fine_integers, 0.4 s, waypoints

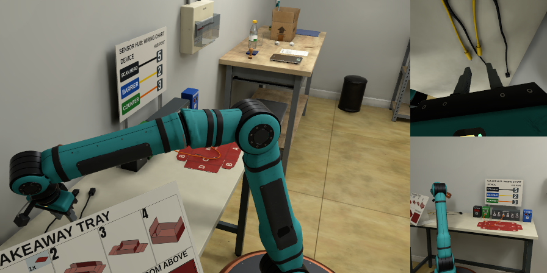R 645 -348 78, -36 -24 -90, 55 -83 0, 34. Base. Camera 893 517 767, -58 -68 -45, -77 63 5
64530,-34782,7823,28137,8515,-6441,3390,0,0,0

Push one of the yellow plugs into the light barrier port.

65760,-35295,4714,28632,7507,-6573,3390,-4,7,1
